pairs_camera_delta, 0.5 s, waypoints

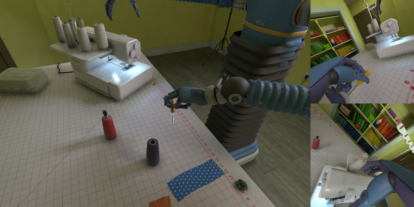R -147 -428 844, 0 78 63, -93 24 -29, 116, tips 15 -27 139, 23 111 142, 6 111 142, -11 111 137. L 92 10 702, -31 43 85, 93 30 20, 14, tips 17 -47 143, 19 -77 143, 5 -75 143, -9 -28 61. Camera 581, 0 -78 -63

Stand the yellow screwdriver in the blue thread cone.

R: position x=+0 y=+0 z=+0 rotation rx=-0.1 ry=-0.1 rz=+0.0 | L: position x=-34 y=-12 z=-82 rotation rx=+23.3 ry=-22.5 rz=-2.6 grip=-14 thumb thumb_x=+0 thumb_y=-6 thumb_z=-1 index index_x=+0 index_y=+3 index_z=+0 middle middle_x=-1 middle_y=+3 middle_z=-1 ring ring_x=+0 ring_y=+0 ring_z=+0
